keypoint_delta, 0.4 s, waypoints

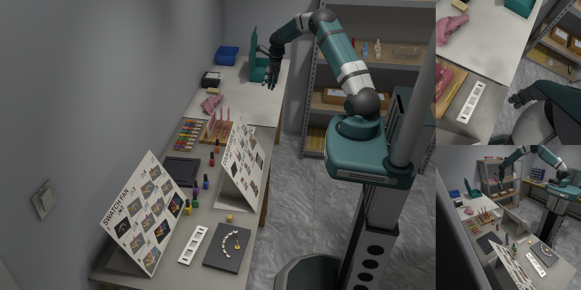R 223 846 1610, -34 83 -45, 40 56 73, 96, tips 15 -12 123, 21 106 124, 4 106 125. Base. Camera 1193, -2 60 80, 100 3 0

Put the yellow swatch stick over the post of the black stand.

R500500500 B537503581
